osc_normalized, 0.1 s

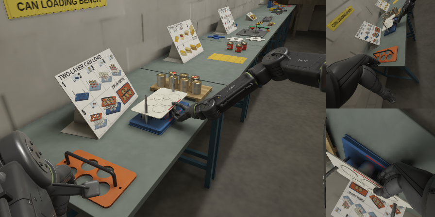R 655 -358 76, 96 -17 21, 22 2 -98, 17, tips 13 24 105, 20 54 105, 6 54 105, -8 34 52, -18 34 48. L 502 324 242, 0 0 -100, -67 74 0, 81, tips 13 10 103, 18 -89 104, 3 -90 105, -11 -90 102, -24 -88 86. Base. Camera 223 474 587, 44 -76 -49, -87 -50 -1

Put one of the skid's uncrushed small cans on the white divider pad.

[-0.028, 0.010, 0.001, 0.000, 0.000, 0.000, 0.57, 0.000, 0.000, 0.000, 0.000, 0.000, 0.000, 0.000, 0.000, 0.000, 0.000, 0.000, 0.000, 0.000, 0.000, 0.000, 0.000, 0.000, 0.000, 0.000, 0.000, 0.000, -1.00, 0.000, 0.000, 0.000, 0.000, 0.000, 0.000, 0.000, 0.000, 0.000, 0.000, 0.000, 0.000, 0.000, 0.000, 0.000, 0.000, 0.000, 0.000]
